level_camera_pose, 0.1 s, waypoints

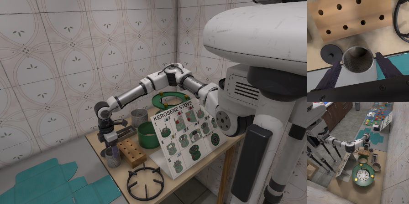R -234 583 644, 0 100 0, 60 0 -80, 79. Base. Camera 671, -2 45 89, 100 5 0
R442646411500600500560500420079 B500500500

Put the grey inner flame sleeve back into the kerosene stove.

R442650411500600500560500420079
